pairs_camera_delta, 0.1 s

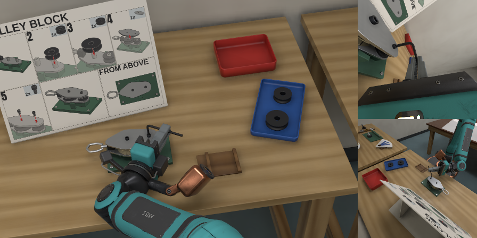R -32 29 1244, 41 -69 60, -6 -67 -74, 4. Base. Camera 1877, -6 -67 -74

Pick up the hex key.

position x=+1 y=+3 z=+4 rotation rx=-0.1 ry=-0.6 rz=-0.8 grip=-4 | base forward=+0 left=+0 turn_left=+0.0
